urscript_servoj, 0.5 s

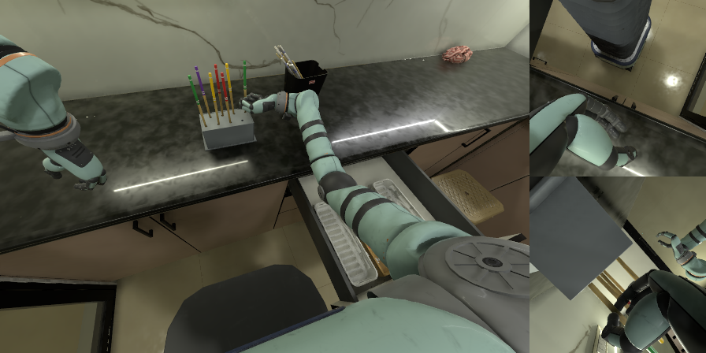R joints 54 15 12 61 118 -87 -139, 691 -120 327, 84 54 0, -54 84 1, 0, tips 15 30 90, 16 46 91, 6 37 60. L joints 93 72 -67 120 -132 130 92, 430 269 378, 22 74 -63, 24 59 77, 21, tips 13 -23 104, 17 -56 106, 3 -56 105. Torso joints 196. Base. Camera 164 -22 682, 50 -19 -84, -28 -96 5
servoj([0.9347, 0.2679, 0.2117, 1.0702, 2.0654, -1.5128, -2.4205]) # right
rq_move(255) # right
set_thumb([0.015, 0.030, 0.090]) # right
set_index([0.016, 0.046, 0.091]) # right
set_middle([0.006, 0.037, 0.060]) # right
servoj([1.6270, 1.2573, -1.1705, 2.0982, -2.3095, 2.2689, 1.6096]) # left
rq_move(189) # left
set_thumb([0.013, -0.023, 0.104]) # left
set_index([0.017, -0.056, 0.106]) # left
set_middle([0.003, -0.056, 0.105]) # left
set_torso([0.196])
set_base([0.000, 0.000, 0.0000])

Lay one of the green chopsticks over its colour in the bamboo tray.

servoj([0.9471, 0.2920, 0.1943, 1.1494, 2.0565, -1.4985, -2.3259]) # right
set_thumb([0.016, 0.032, 0.089]) # right
set_index([0.016, 0.043, 0.090]) # right
set_middle([0.006, 0.037, 0.057]) # right
servoj([1.6269, 1.2578, -1.1701, 2.0992, -2.3093, 2.2689, 1.6100]) # left
set_base([0.000, 0.000, -0.0006])
